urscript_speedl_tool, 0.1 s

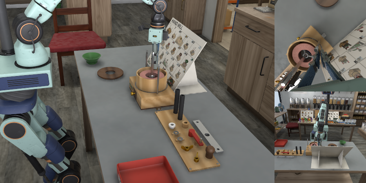R 96 584 1305, -1 100 -5, 25 5 97, 6. Base. Camera 1521, 1 49 87, 100 -2 0

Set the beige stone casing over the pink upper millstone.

speedl(in_tool([-0.001, -0.002, 0.009, 0.00, 0.00, 0.00]), a=5)
rq_move(216)
set_base([0.000, 0.000, 0.00])
